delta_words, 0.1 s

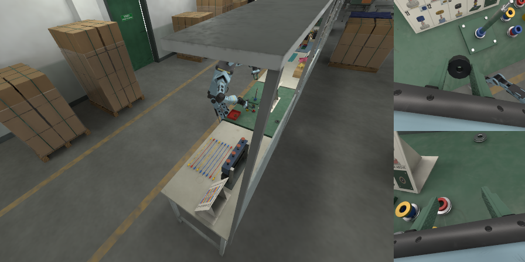R 632 1346 1783, 82 54 -18, -21 0 -98, 78. L 795 1188 2288, 17 88 -45, -93 0 -36, 38. Base. Camera 2272, -5 69 72, 100 7 0

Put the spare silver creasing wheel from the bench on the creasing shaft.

R right 42 up 15 near 18 cw 5 L right 0 tipaway 0 close 6 B500500500
